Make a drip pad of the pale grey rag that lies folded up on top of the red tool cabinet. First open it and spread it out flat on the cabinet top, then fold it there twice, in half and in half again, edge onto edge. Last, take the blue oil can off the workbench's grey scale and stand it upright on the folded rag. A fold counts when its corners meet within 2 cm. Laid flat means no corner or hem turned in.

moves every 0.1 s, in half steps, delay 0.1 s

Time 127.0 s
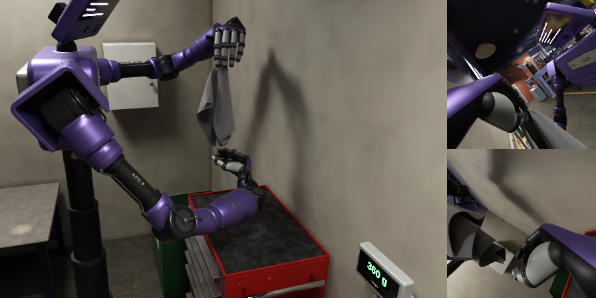C521 R493675684416483552554492584030t527554717i537610719m507610719r478611713l452615691e454676530 L495563670492577437510563577000t528425715i537400719m507400718r479404713l452401691e413584782

hold
hold
hold
hold
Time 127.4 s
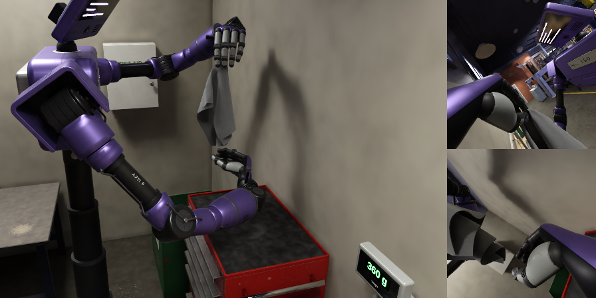C521 R493675684416483552554492584030t527554717i537610719m507610719r478611713l452615691e454676530 L495563670492577437510563577000t528425715i537400719m507400718r479404713l452401691e413584782

hold
hold
hold
hold
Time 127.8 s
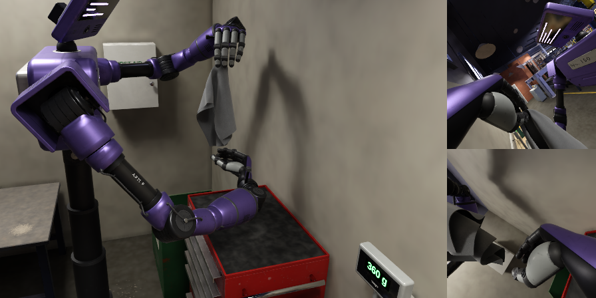C521 R493675684416483552554492584030t527554717i537610719m507610719r478611713l452615691e454676530 L495563670492577437510563577000t528425715i537400719m507400718r479404713l452401691e413584782

hold
hold
hold
hold
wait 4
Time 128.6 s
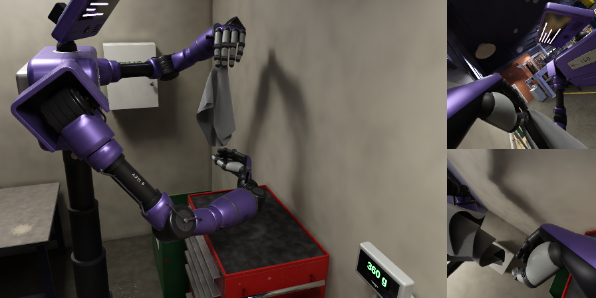C521 R493675684416483552554492584030t527554717i537610719m507610719r478611713l452615691e454676530 L495563670492577437510563577000t528425715i537400719m507400718r479404713l452401691e413584782

hold
hold
hold
hold
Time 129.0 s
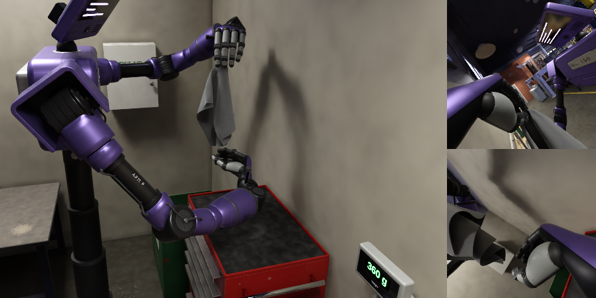C521 R493675684416483552554492584030t527554717i537610719m507610719r478611713l452615691e454676530 L495563670492577437510563577000t528425715i537400719m507400718r479404713l452401691e413584782

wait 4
R497498500500498500500i500499500r500499500l500499500
R496494505500494500500t500502500r500496500l500496500 L494496495500504500500
R496492507500490500500t501512497i500494498m500497499 L492496494500510500500
R495488509500486500500t500501500i500499500m500499500 L494498492500512500500
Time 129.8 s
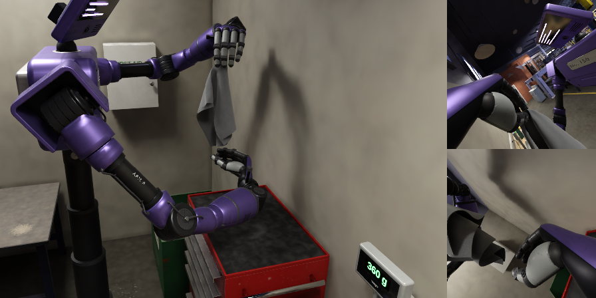C521 R493675685414482548550492586026t527557717i537608719m507610719r478608713l452611691e456674533 L494562670490577437513564576000t528425715i537400719m507400718r479404713l452401691e415584780

R495488509500486500500t501510497i500494498m500497499 L494498492500510500500e540510453
R495490509500486497500t499496502i500501501m500498501 L492498491500510500500e544512448
R492490509500486497500t500503500i500499500m500499500 L489498491502512501500e541504448
R494488508500486497500t501512497i500495499m500497499 L489498491502512501500e540496450
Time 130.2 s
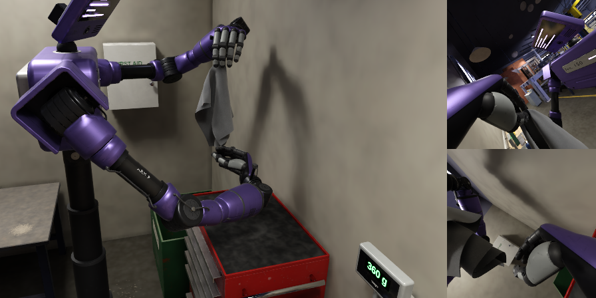C521 R492673686410482539541491591020t527560717i537606719m507607719r478607713l452611691e461669542 L493562668485577438519564575000t528425715i537400719m507400718r479404713l452401691e420586774

R494488508500486497500t500501500i500501500m500499500 L492498491502510501500
R494488508498486499500t500505499i500498500m500497500 L492498491500510500500
R491490508498488499500t498489503i500504502m500501501 L491498492500512500500
R493492505500492497500 L494498495
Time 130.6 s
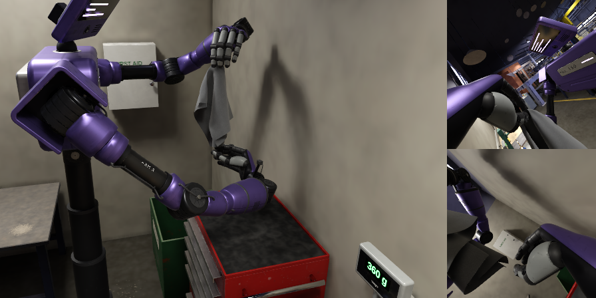C521 R491671687406481530532491594013t527566716i537604719m507605719r478607713l452611691e464664549 L492562667480577439524564573000t528425715i537400719m507400718r479404713l452401691e422586771

R496494499
R497496497 L495498496503500500500
L496496499
hold
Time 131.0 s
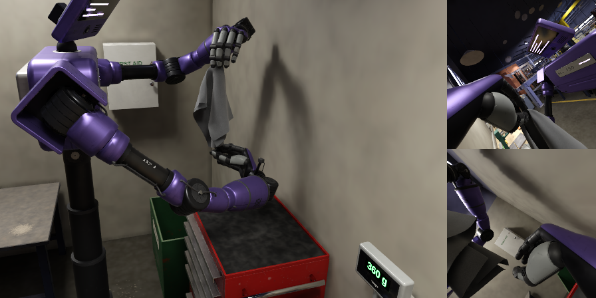C521 R491671688406483528530491595022t526558717i537606720m507606719r478607713l452611691e465662553 L491562667479577440526564573000t528425715i537400719m507400718r479404713l452401691e424586769

L497498500
hold
hold
hold
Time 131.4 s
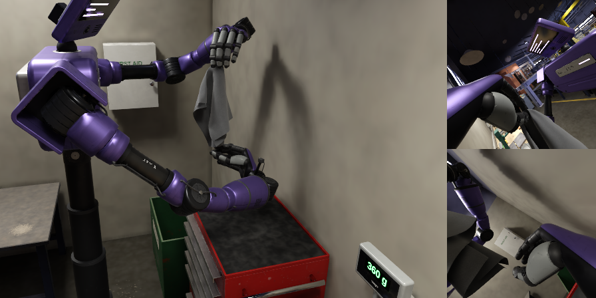C521 R491671688406483528530491595022t526558717i537606720m507606719r478607713l452611691e465662552 L491562667479577440526563573000t528425715i537400719m507400718r479404713l452401691e424586769

hold
hold
hold
hold
hold
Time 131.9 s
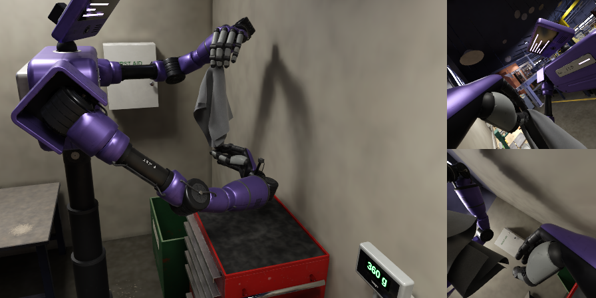C521 R491671688406483528530491595022t526558717i537606720m507606719r478607713l452611691e465662552 L491562667479577440526563573000t528425715i537400719m507400718r479404713l452401691e424586769

hold
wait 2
R496484492
R497470487
R498466490
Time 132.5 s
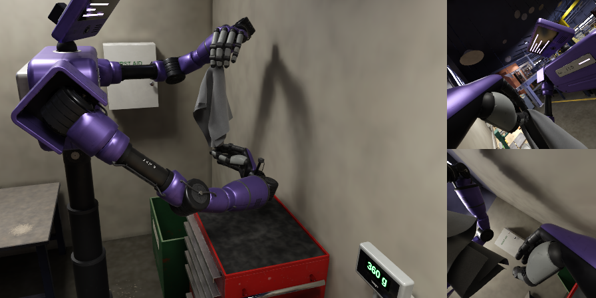C521 R491669687406482528530491595022t526558717i537606720m507606719r478607713l452611691e465663550 L491562667479577440526563573000t528425715i537400719m507400718r479404713l452401691e424586769

R497470495
R497472497e518474525
R498472499
R498470499
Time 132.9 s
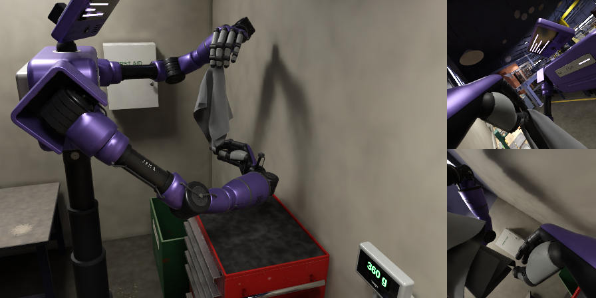C521 R491663686406483528530491595022t526558717i537606720m507606719r478607713l452611691e467662546 L491562667479577440526563573000t528425715i537400719m507400718r479404713l452401691e424586769

R497474497
R497484497
hold
R498498499
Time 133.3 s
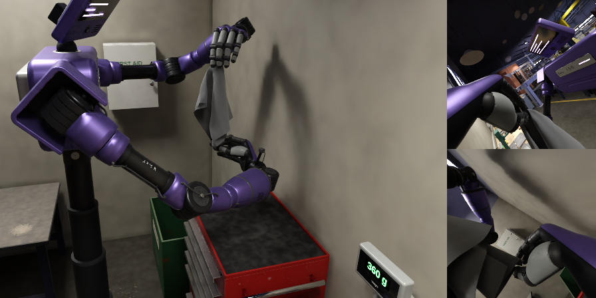C521 R491659686405483528530491595022t526558717i537606720m507606719r478607713l452611691e467662545 L491562667479577440526563573000t528425715i537400719m507400718r479404713l452401691e424586769

hold
hold
hold
hold
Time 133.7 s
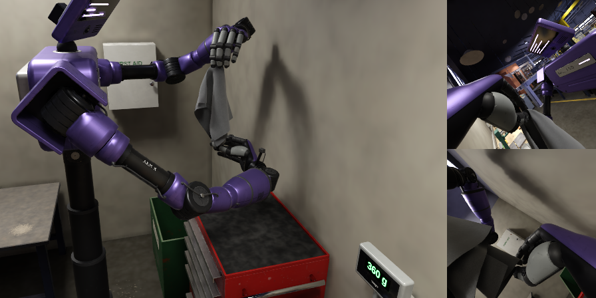C521 R491659686406483528530491595022t526558717i537606720m507606719r478607713l452611691e467662545 L491562667479577440526563573000t528425715i537400719m507400718r479404713l452401691e424586769

hold
hold
hold
hold
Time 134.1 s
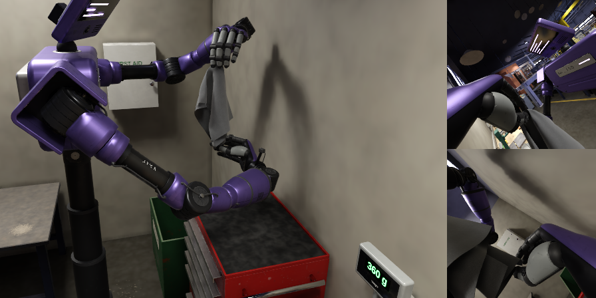C521 R491659686406483528530491595022t526558717i537606720m507606719r478607713l452611691e467662545 L491562667479577440526563573000t528425715i537400719m507400718r479404713l452401691e424586769

hold
hold
hold
hold
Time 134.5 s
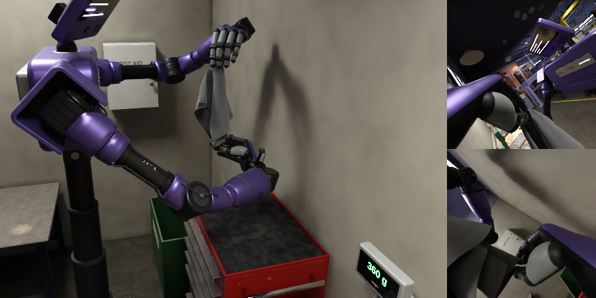C521 R491659686406483528530491595022t526558717i537606720m507606719r478607713l452611691e467662545 L491562667479577440526563573000t528425715i537400719m507400718r479404713l452401691e424586769

hold
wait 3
Rt500503500i500496500m500497500r500497500l500496500
Rt500505500i500494500m500495500r500495500l500494500
Ri500494500l500494500
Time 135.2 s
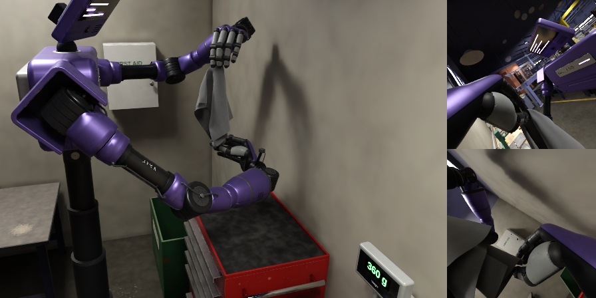C521 R491659686406483528530491595019t526559718i537604720m507605719r478606713l452609691e467662545 L491562667479577440526563573000t528425715i537400719m507400718r479404713l452401691e424586769

Rt500504500i500494500m500495500r500495500l500494500
Rt500504500i500494500m500495500r500495500l500494500
Rt500504500i500493499m500495500r500495500l500494500
Rt500504500i500493499m500495500r500495500l500494500
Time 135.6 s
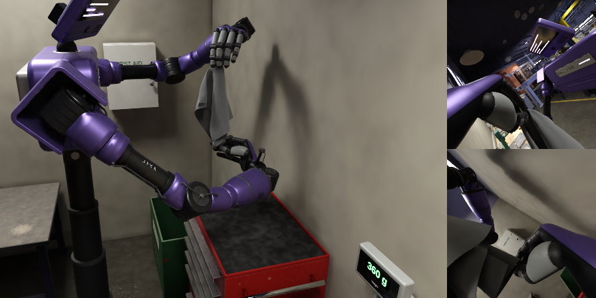C521 R491659686406483528530491595008t526564718i537597720m507599719r478600713l452602691e467662545 L491562667479577440526563573000t528425715i537400719m507400718r479404713l452401691e424586769

Rt500504500i500494500m500495500r500495500l500494500
Rt500504500m500495500r500495500l500494500
Rt500505500i500495500m500495500r500495500
Rt500506500m500495500r500495500
